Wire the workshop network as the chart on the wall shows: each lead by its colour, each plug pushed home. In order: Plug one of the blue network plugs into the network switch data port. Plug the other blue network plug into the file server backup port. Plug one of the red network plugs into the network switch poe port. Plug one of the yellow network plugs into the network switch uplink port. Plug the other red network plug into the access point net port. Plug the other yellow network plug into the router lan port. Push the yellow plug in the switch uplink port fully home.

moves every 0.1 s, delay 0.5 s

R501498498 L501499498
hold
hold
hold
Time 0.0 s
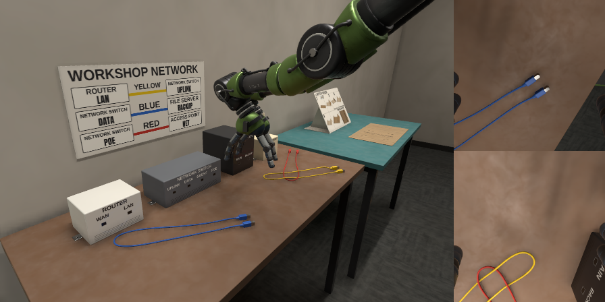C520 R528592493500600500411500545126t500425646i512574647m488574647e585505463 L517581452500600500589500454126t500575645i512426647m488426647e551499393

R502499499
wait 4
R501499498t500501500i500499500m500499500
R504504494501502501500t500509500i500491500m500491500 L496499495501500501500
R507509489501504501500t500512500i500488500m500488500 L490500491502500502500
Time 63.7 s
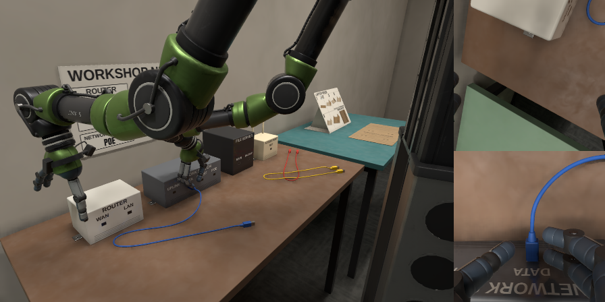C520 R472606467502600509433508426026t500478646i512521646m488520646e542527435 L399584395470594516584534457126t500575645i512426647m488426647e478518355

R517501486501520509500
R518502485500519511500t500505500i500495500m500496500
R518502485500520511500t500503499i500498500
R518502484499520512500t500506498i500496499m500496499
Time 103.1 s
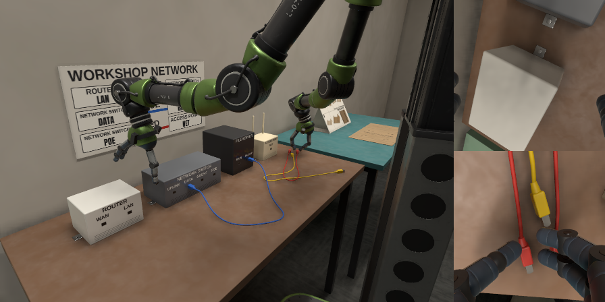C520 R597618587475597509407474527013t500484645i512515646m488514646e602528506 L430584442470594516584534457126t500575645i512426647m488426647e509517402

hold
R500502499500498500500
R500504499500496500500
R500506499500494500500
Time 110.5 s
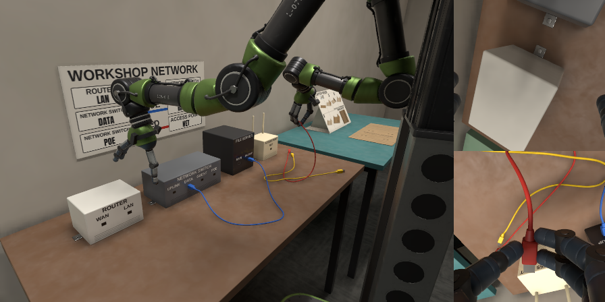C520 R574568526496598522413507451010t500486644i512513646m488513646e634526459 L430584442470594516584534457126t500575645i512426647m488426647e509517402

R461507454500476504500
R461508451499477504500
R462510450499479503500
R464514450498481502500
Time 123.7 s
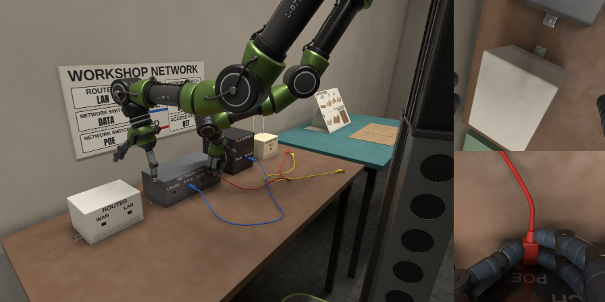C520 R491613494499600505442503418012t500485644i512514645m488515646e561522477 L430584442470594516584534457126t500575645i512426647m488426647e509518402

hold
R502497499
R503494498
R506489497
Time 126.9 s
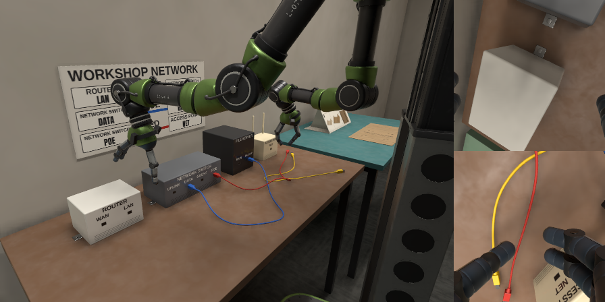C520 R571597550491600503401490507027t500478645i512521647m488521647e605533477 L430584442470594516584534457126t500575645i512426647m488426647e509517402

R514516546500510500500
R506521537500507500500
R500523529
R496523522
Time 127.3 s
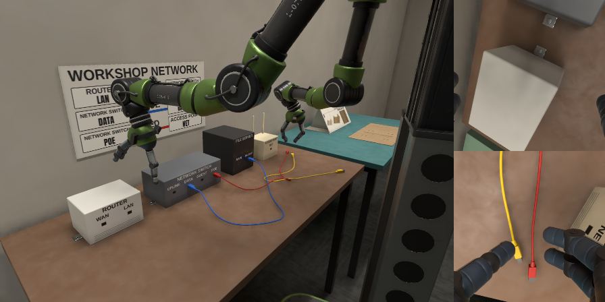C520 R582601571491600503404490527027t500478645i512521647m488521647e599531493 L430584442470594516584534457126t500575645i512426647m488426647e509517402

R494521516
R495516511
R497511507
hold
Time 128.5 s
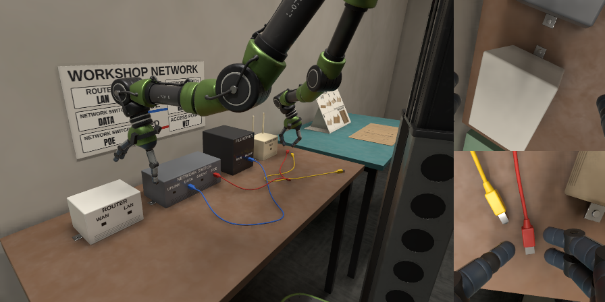C520 R583614590491600503407490536027t500478645i512521647m488521647e594523517 L430584443470594515584534457126t500575645i512426647m488426647e509517402

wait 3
R500502500
R500506501
R499513503500500499500
R500517504499501498500
R500518504
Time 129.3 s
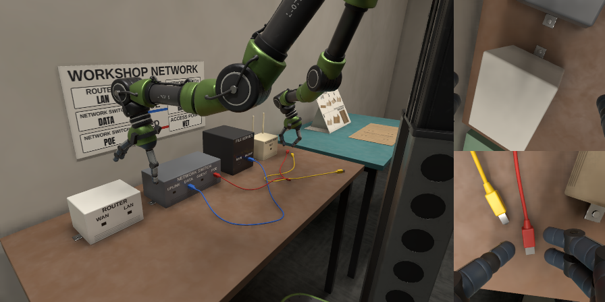C520 R583614590491600503407490536027t500478645i512521647m488521647e594523517 L430584442470594515584534457126t500575645i512426647m488426647e509517402

R500515502
R500512500500500499500
R500509499
R500506499
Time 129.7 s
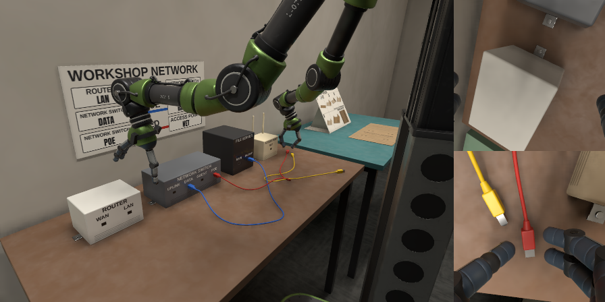C520 R583618591492600503407491536027t500478645i512521647m488521647e592521521 L430584442470594516584534457126t500575645i512426647m488426647e509517402

R500504498
hold
Rt500500501
hold
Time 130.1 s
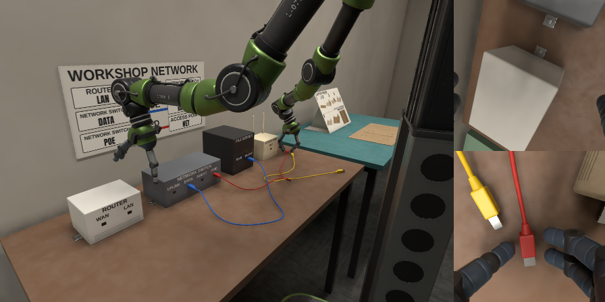C520 R583623591493600502407493537027t500478645i512521647m488521647e590517527 L430584443470594515584534457126t500575645i512426647m488426647e509517402

hold
Rt500504501i500495500m500495500
Rt500504500
Rt500505500i500495500m500495500
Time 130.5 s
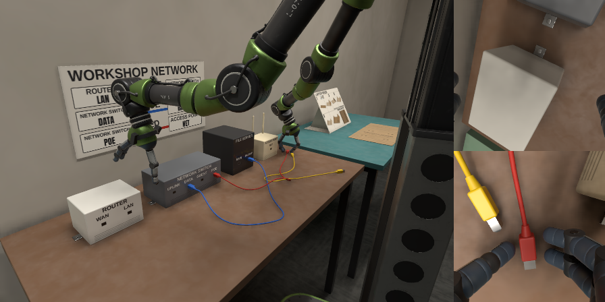C520 R583623591494600502407493537026t500478645i512521647m488521647e590516529 L430584442470594516584534457126t500575645i512426647m488426647e509517402

Rt500505500i500495500m500495500
Rt500505500
Rt500502499i500498499m500498499
Rt500505498i500496498m500495498
Rt500507498i500495498m500494498
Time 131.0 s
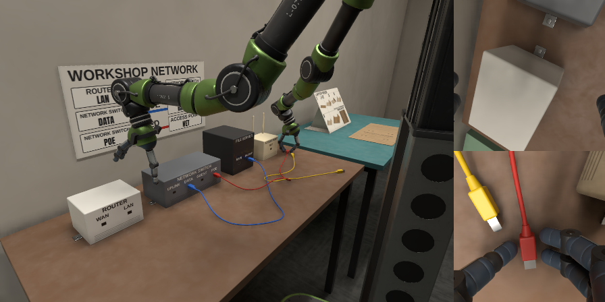C520 R583623591494600502407493537017t500482645i512516647m488516647e590516529 L430584442470594516584534457126t500575645i512426647m488426647e509517402

Rt500506498
hold
R501501498
hold
hold
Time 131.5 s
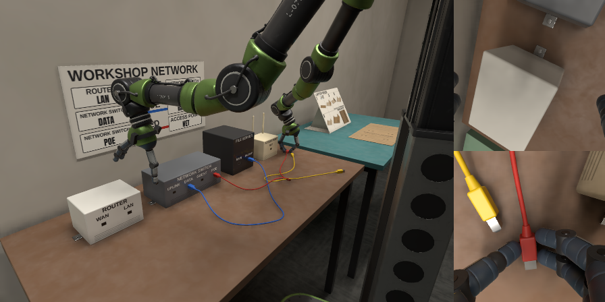C520 R583624591494600502407493537012t500485644i512514646m488513646e590516529 L430584442470594516584534457126t500575645i512426647m488426647e509517402

hold
R500500499
R500498499
R501495499
R501490499
R501485499
R502478497
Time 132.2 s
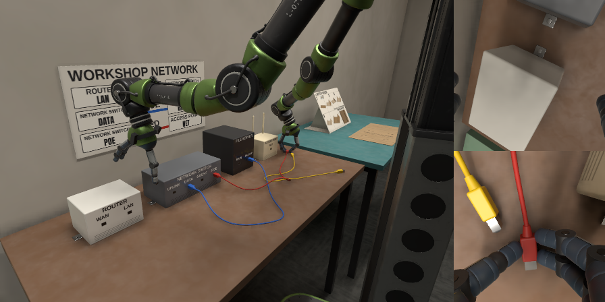C520 R583624591493600502407493537011t500485644i512514646m488513646e590516529 L430584442470594516584534457126t500575645i512426647m488426647e509517402

R504472494
R508465490
R512460485
R516457481
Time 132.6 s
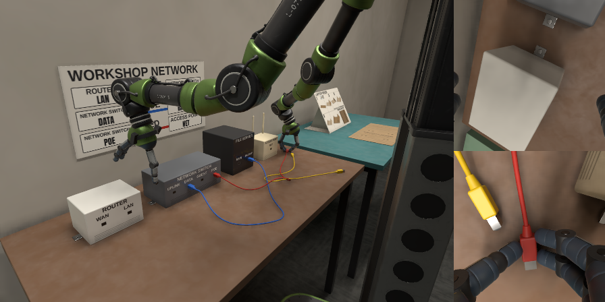C520 R583621592493600502407493537011t500485644i512514646m488513646e591518526 L430584443470594515584534457126t500575645i512426647m488426647e509517402

R519456478500501500500
R524460476500503500500
R529467474501506500500
R536476473502509500500
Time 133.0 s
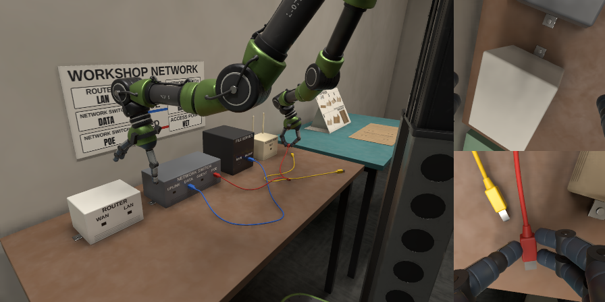C520 R585612590493600502407493537011t500485644i512514646m488513646e594524516 L430584442470594515584534457126t500575645i512426647m488426647e509517402

R541484472502512500500
R544490471503514501500
R545496469503516501500
R546502467502517500500
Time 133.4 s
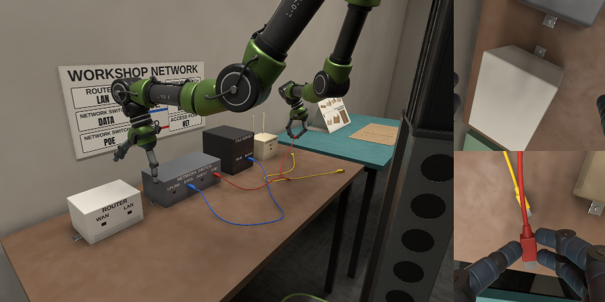C520 R593598581493600504409492540011t500485644i512514646m488513646e599529504 L430584442470594515584534457126t500575645i512426647m488426647e509517402

R545507466501518500500
R543513466499519500500
R539518467498518500500
R534523473496516500500
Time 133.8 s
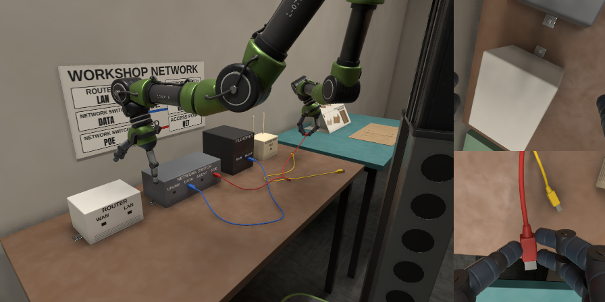C520 R607595572493599508416490554011t500485644i512514646m488513646e603531492 L430584442470594516584534457126t500575645i512426647m488426647e509517402

R528526480496513500500
R522529489
R516531496498504499500
R512530500
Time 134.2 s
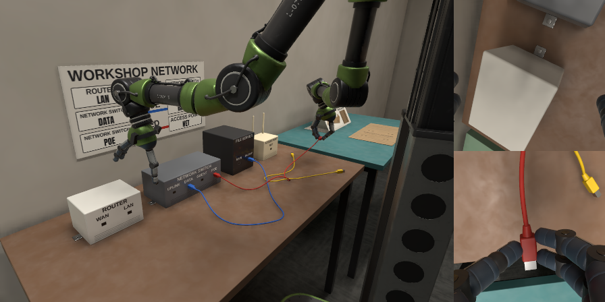C520 R620599561494599509429490570011t500485644i512514646m488513646e605532484 L430584442470594516584534457126t500575645i512426647m488426647e509517402

R509527502
R507520502
R505514501
hold
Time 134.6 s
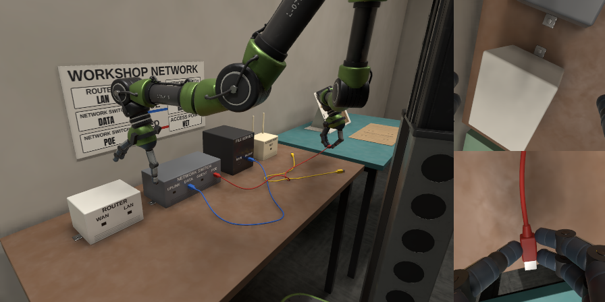C520 R627607558495600506436492576011t500485644i512514646m488513646e606532484 L430584442470594516584534457126t500575645i512426647m488426647e509517402

hold
R501500500
hold
hold
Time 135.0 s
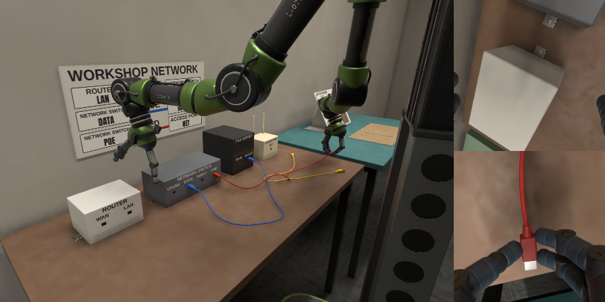C520 R629616559495600505436493576011t500485644i512514646m488513646e606532488 L430584443470594515584534457126t500575645i512426647m488426647e509517402

hold
R500502499
R500505499
R500509499
R501512499
R500513499
R500514499
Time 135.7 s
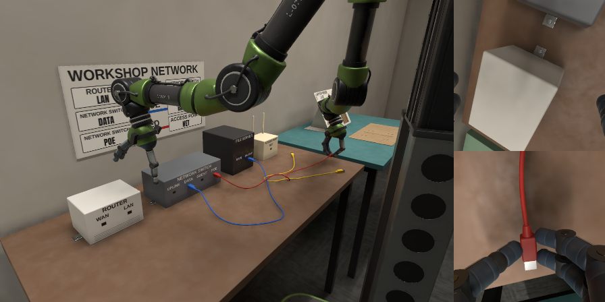C520 R629616559496600505436493576011t500485644i512514646m488513646e606532488 L430584442470594515584534457126t500575645i512426647m488426647e509517402

R499512499
R499509499
R500505499
hold
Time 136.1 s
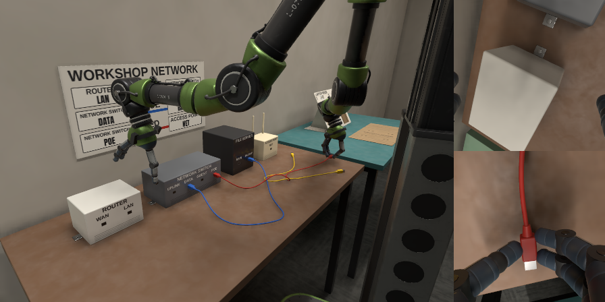C520 R629619559496600505436493576011t500485644i512514646m488513646e607532490 L430584442470594516584534457126t500575645i512426647m488426647e509517402

hold
hold
Rt500503499i500496499
Rt500501500i500499500m500498500
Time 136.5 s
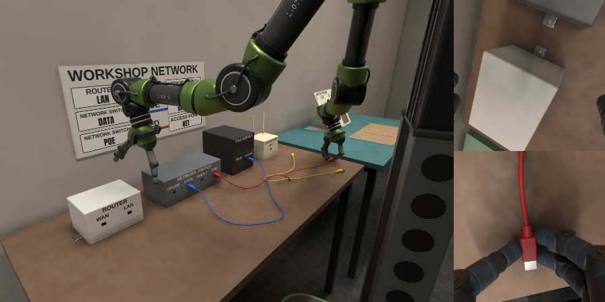C520 R629623559496600505436493576011t500485644i512514646m488513646e607532491 L430584442470594515584534457126t500575645i512426647m488426647e509517402

Rt500499500i500501500m500501500
Rt500498500i500502500m500502500
Rt500497500i500504500m500504500
Rt500497500m500504500
Rt500497500
Rt500497500
hold
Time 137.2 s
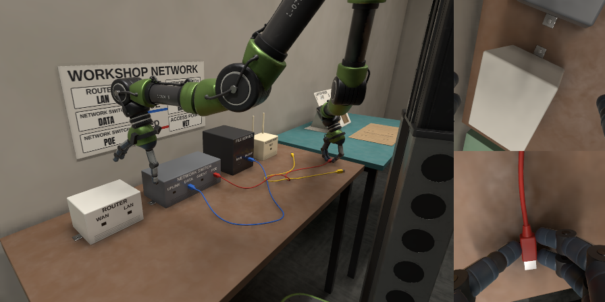C520 R629623559496600505436493576014t500483644i512515646m488515647e607531491 L430584442470594516584534457126t500575645i512426647m488426647e509517402

Rt500498500
hold
hold
R501497499
R501493499
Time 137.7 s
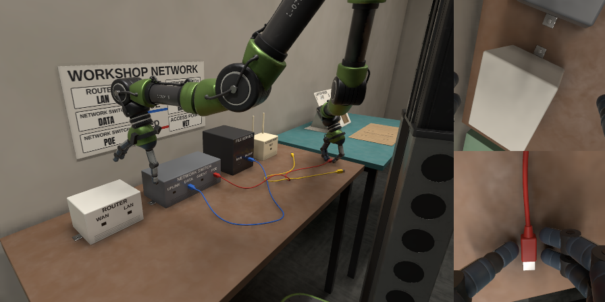C520 R629623559496600505436493576021t500480644i512518646m488518647e607531491 L430584442470594516584534457126t500575645i512426647m488426647e509517402

R500486499500499501500t500501501i500501500m500502500
R498481500500498501500t500500501i500502500
R493480502501494502500
R486483505502491502500t500503500i500496500m500495500
R478488508503486503500t500504500m500495500
R472492510503482504500t500502500i500499500m500499500
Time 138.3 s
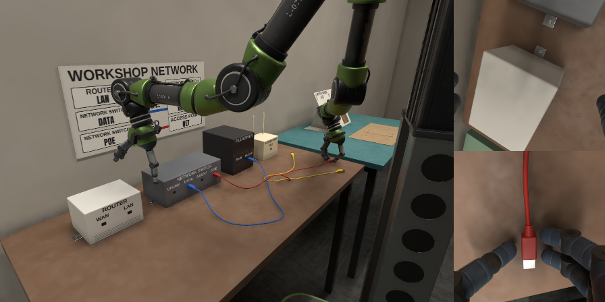C520 R629621559495600505435493576022t500479645i512519646m488519647e607532490 L430584442470594515584534457126t500575645i512426647m488426647e509517402

R468495511503480505500t500503499i500498499m500497499
R467496511504479506500t500502500i500499500m500499500
R467497511504478506500i500498499m500497499
R467497512504478506500t500503499i500497499m500496499
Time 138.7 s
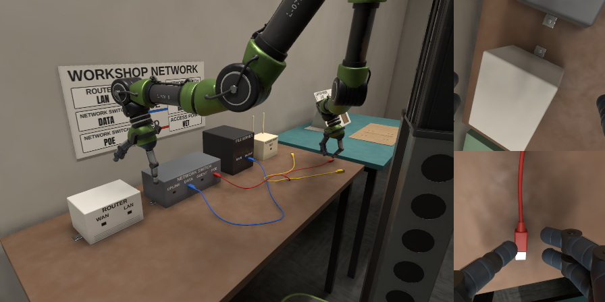C520 R624616561492599507428490568017t500482645i512516646m488516647e606532488 L430584442470594515584534457126t500575645i512426647m488426647e509517402

R467497513504478506500t500499500i500501500m500501500
R467497513504479506500t500502500i500499501m500499500
R467497513504479506500t500503499i500498500m500498499
R467498513504479505500m500497499
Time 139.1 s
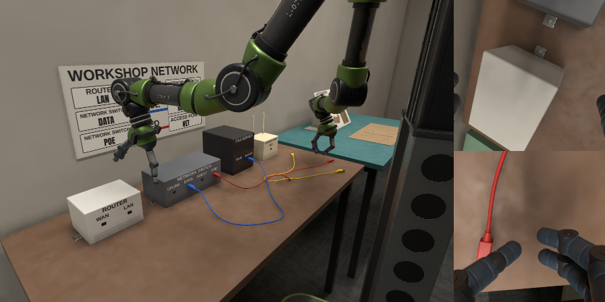C520 R613615565485599508414483549013t500484645i512515646m488514646e605532486 L430584442470594515584534457126t500575645i512426647m488426647e509517402

R469499514504480505500t500498501i500501501m500502501
R471502514503483504500i500502501
R475506513502488503500
R480510512502493502500
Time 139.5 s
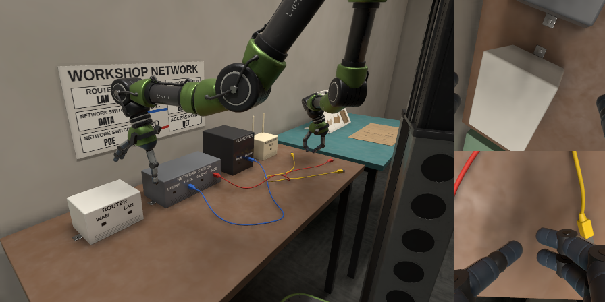C520 R602614570477597507407476526009t500487644i512513646m488513645e604532487 L430584442470594515584534457126t500575645i512426647m488426647e509517402

R486510509501496502500
R491508507
hold
hold
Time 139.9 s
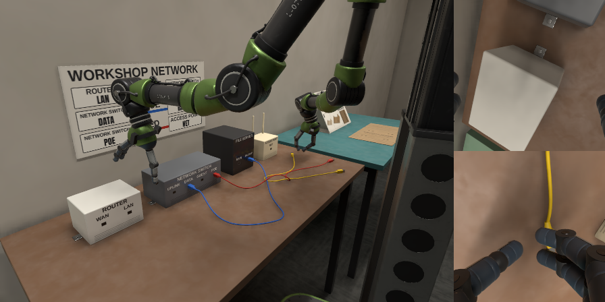C520 R593615574472596505404472508013t500485645i512515647m488515647e603532490 L430584442470594516584534457126t500575645i512426647m488426647e509517402

hold
hold
R500501499
R500504499
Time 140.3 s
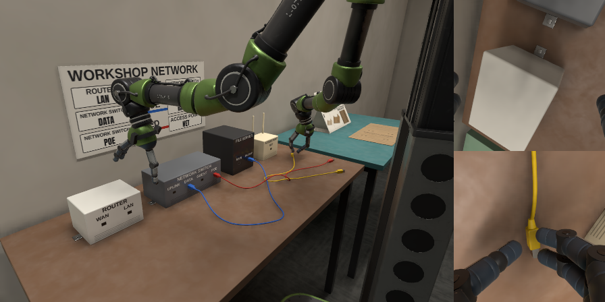C520 R589618577471595505405470506013t500484645i512515647m488515647e602531494 L430584443470594515584534457126t500575645i512426647m488426647e509517402

R500506499501500499500
R500506499
R500506499
R500505499500501500500
R500504499
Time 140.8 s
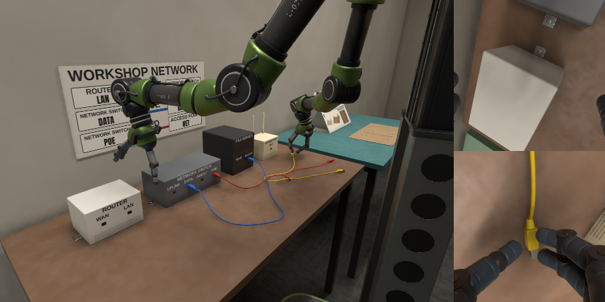C520 R589619577471595505405470506013t500484645i512515647m488515647e602531494 L430584442470594516584534457126t500575645i512426647m488426647e509517402

R500503499
R499502499500500501500
R498502499500500502500
R497502499500500502500
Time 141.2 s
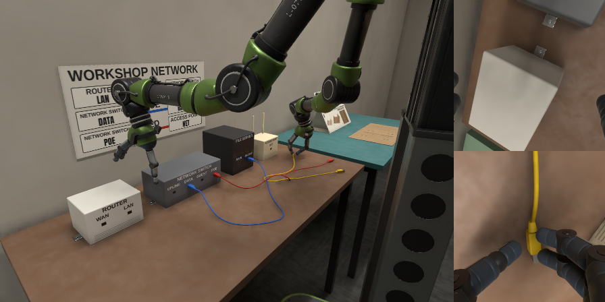C520 R589621577471596506404471506013t500484645i512515647m488515647e602531495 L430584442470594515584534457126t500575645i512426647m488426647e509517402

R497502499500500503500
R497502499
R497502499
R497502499
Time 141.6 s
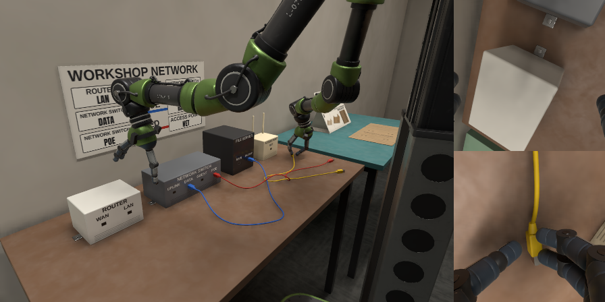C520 R588621577470595506405470506014t500484645i512515647m488515647e602531495 L430584442470594516584534457126t500575645i512426647m488426647e509517402

R497502499500500499500m500499500
R497502499500500497500
R497501499500500494500
R497501499499500492500
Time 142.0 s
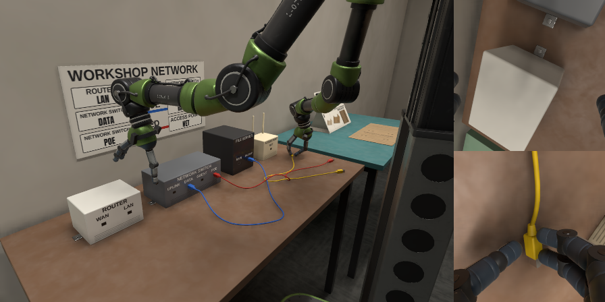C520 R587622577468595506406468506014t500484645i512515647m488515647e602531496 L430584442470594516584534457126t500575645i512426647m488426647e509517402

R497501499499500491500
Ri500498499
R499500500500500496500
Rt500499500m500498499
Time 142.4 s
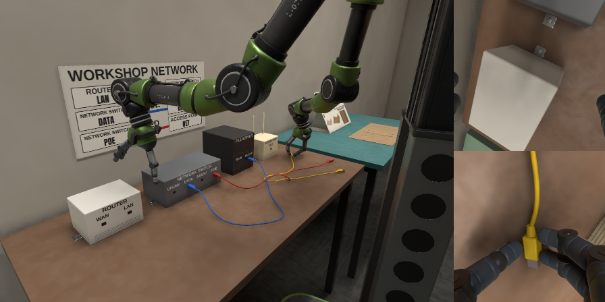C520 R586622577470595506405470506014t500484645i512516647m488516647e601531496 L430584442470594516584534457126t500575645i512426647m488426647e509517402

Ri500499500
R501500499
hold
R500500499500500499500m500499500
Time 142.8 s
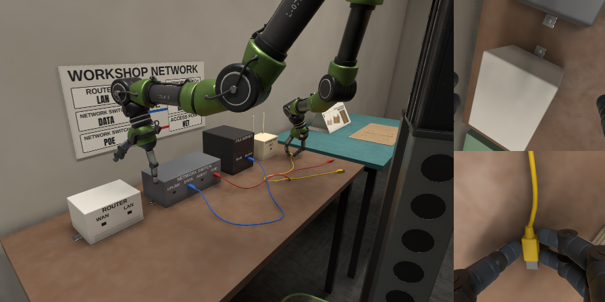C520 R585623577478597505403477506014t500484645i512515646m488515647e600530498 L430584442470594516584534457126t500575645i512426647m488426647e509517402

R499500499500500496500t500500501
R498501499500500493500
R498502499500500491500
R498503499500500491500t500503499i500498499m500498499
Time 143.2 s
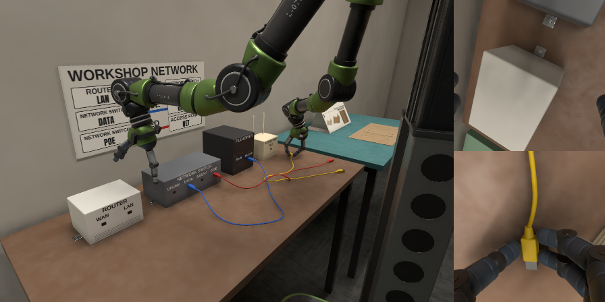C520 R585623577479598505403478506014t500484645i512515646m488515646e600530498 L430584442470594516584534457126t500575645i512426647m488426647e509517402

R498503500500500492500t500504498i500497499m500497499
R498503500501500493500
R499503499500500495500i500496499m500496499
R500503499500500496500
